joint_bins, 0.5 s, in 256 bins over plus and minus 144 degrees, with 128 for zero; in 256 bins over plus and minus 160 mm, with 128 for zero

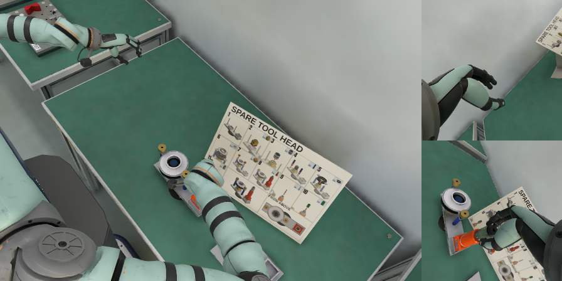R joints 57 59 -80 115 53 -53 64, 422 -139 213, 0 -2 -100, 81 58 -1, 30, tips 13 18 105, 20 60 106, 5 60 105. L joints 16 73 -29 119 38 -38 64, 478 287 322, 40 -20 -89, -88 19 -43, 34, tips 13 -16 105, 20 -62 106, 5 -62 105. Torso joints 429. Base. Camera 88 -429 1080, 42 36 -83, 75 -65 10

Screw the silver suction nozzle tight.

135 126 122 114 183 136 46 93 128 128 128 128 128 128 128 128 128 128 128 128 128 128 128 128 106 128 128 128 128 128 128 128 128 128 129 128 128 128
